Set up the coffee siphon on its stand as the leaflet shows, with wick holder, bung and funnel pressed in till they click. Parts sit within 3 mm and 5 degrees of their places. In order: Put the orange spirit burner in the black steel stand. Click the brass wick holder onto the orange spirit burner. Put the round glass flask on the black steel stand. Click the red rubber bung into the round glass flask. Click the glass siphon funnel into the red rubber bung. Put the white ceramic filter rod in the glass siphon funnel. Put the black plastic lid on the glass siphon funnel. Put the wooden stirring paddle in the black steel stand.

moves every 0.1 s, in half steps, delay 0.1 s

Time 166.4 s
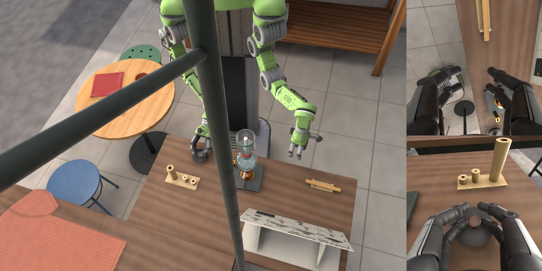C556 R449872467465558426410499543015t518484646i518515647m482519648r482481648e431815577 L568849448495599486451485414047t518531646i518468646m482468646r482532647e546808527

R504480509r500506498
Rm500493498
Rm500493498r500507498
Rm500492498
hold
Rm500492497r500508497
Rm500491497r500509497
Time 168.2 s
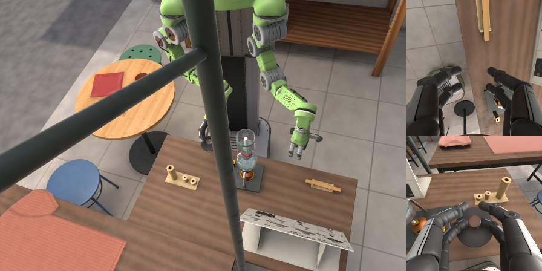C556 R466839465465558426409500542017t518484647i518516647m482518647r482482647e433812568 L568849448495599486451485414047t518531646i518468646m482468646r482532647e546808527

R544408495r500514495
R544408495m500486495
R544408493
R541408491499500498500m500485495r500515495
R541408489
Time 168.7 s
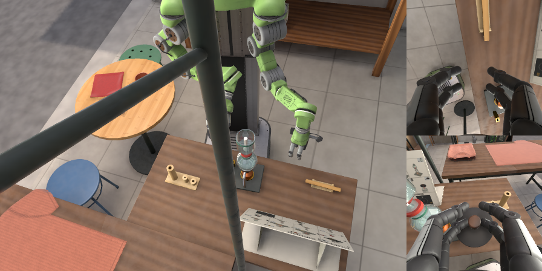C556 R478814463465558426409500542017t518484647i518516647m482518647r482482647e443807557 L568849448495599486451485414047t518531646i518468646m482468646r482532647e546808527

R542408487m500485494
R544408486m500484494r500516495
R543408484r500516494e563462455
R543412483502498499500e568468451
R548418477m500483494r500517494e572464450
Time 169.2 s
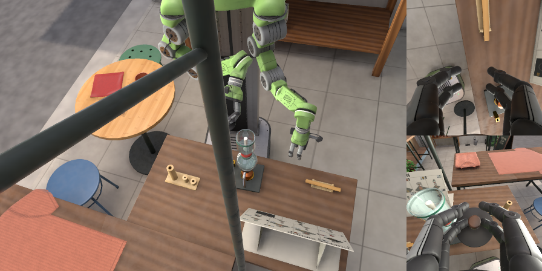C556 R489790459465558426409500543017t518484647i518516647m482518647r482482647e458797545 L568849448495599486451485414047t518531646i518468646m482468646r482532647e546808527

R556428469501500502500e570450451 Le500500500
R566446460
R571466455501500502500m500482493r500518493
R559490447 L499498502
R541510444
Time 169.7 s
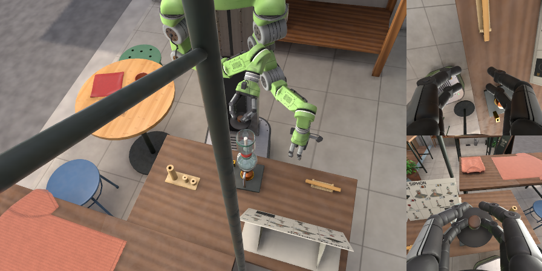C556 R506775448464559428410497543017t518484647i518516647m482518647r482482647e477785532 L568849448495599486451485414047t518531646i518468646m482468646r482532647e546808527

R514522451m500481493r500519493
R495522464
R485520475m500481492r500519492
R487516483r500520492
R492510492m500480492
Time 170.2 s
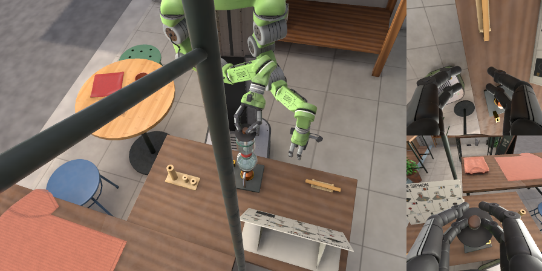C556 R508780437464559427410498543017t518484647i518516647m482518647r482482647e481784525 L568849448495599486451485414047t518531646i518468646m482468646r482532647e546808527

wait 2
R499500502m500479492r500521492
hold
Rm500479491r500521491
Rm500478491
Rr500522491
